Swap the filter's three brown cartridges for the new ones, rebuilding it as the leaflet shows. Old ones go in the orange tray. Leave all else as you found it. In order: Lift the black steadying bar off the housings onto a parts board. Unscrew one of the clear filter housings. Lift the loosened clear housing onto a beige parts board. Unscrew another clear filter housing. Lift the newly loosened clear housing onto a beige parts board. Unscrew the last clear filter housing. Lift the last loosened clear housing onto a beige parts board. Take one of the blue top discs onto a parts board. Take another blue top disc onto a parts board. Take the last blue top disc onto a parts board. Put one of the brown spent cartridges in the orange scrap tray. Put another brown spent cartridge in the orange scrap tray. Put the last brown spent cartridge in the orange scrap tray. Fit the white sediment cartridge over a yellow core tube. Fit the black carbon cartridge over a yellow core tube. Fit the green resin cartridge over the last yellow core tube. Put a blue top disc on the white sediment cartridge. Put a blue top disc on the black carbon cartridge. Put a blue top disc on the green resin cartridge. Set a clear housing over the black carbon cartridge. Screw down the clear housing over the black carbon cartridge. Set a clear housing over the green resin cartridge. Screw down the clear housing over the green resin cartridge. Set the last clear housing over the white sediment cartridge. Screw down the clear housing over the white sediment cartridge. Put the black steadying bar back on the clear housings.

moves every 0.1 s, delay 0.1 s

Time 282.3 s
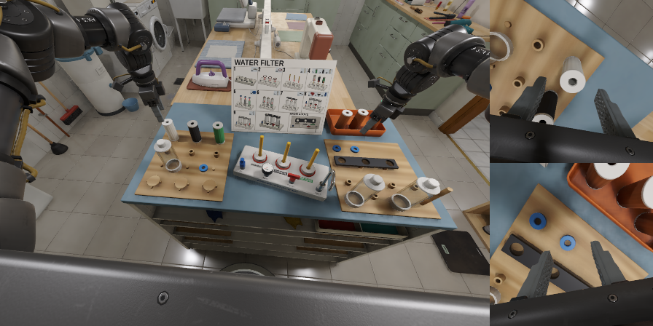C554 R617618377493599509567498574051e614537310 L420610391500600500474500597066e409525330

R502511489495487495500
R501508492497491496500
R501505495498494498500
R501502498499497499500
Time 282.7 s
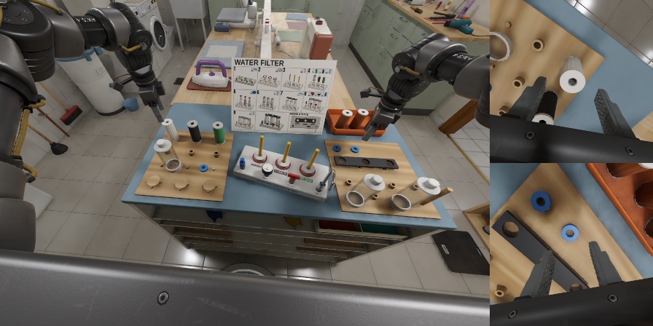C554 R618622372499600501553499585046e612538312 L420610391500600500474500597066e409525330

R500501499
hold
hold
hold
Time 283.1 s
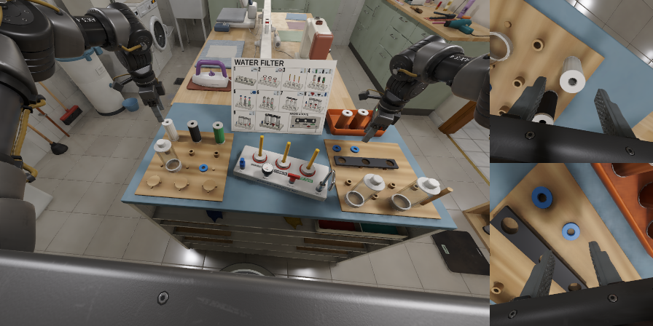C554 R618623372500600500551500586046e611538312 L420610391500600500474500597066e409525330

L500503500500500500497
L501507501500500500504
L501513501
L502518502e500517504
L502523502
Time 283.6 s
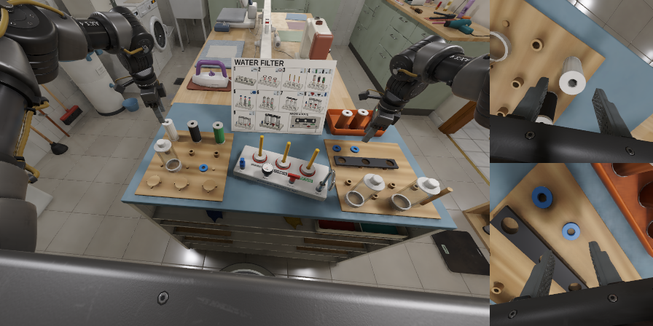C554 R618623372500600500551500586046e611538312 L420613391500600500474500597060e409527331

L501526502
L501526501
L501526500
L500523500500500500503
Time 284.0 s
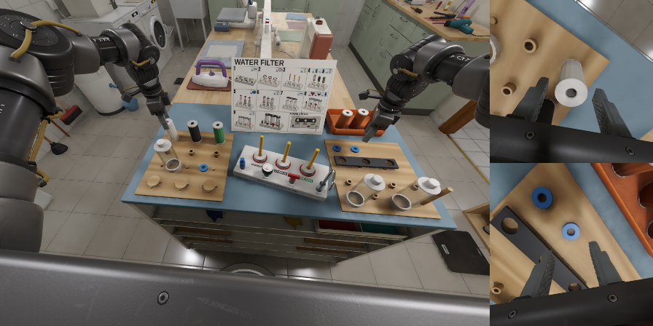C554 R618623372500600500551500586046e611538312 L421622392500600500474500597060e409534332

L500519500e498518502
L500513500
L500509500
L500504500500500500503
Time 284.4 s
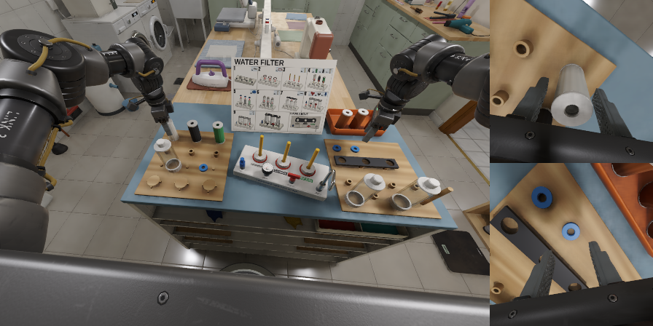C554 R618622372500600500551500586046e611538312 L421630392500600500474500597060e409541333

L500501499500500500503
L500500499500500500497
hold
hold
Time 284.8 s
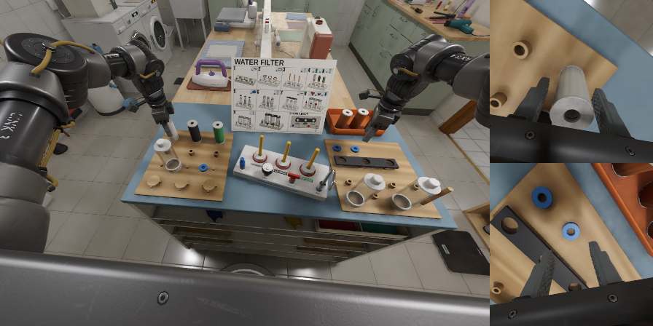C554 R618622372500600500551500586046e611538312 L421631392500600500474500597057e410541334

hold
hold
L500499500500500500460
L500499500501500500460
L500500500501500500460
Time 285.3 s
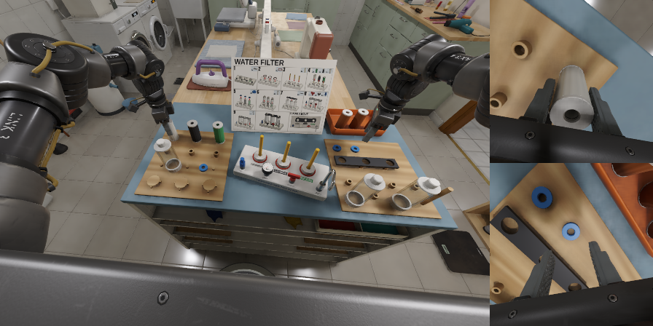C554 R618622372500600500551500586046e611538312 L421631392500600500474500597042e410541334

L500500500500500500490
L500500500500500500490
L500500500500500500490
hold
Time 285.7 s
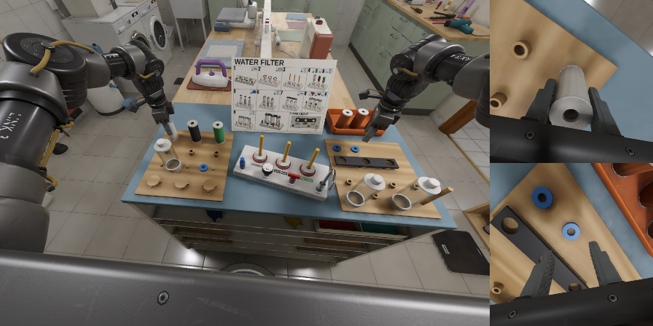C554 R618622372500600500551500586046e611538312 L421631392500600500474500597042e409541334

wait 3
L500498500
L499496500
L499491500
L500487500
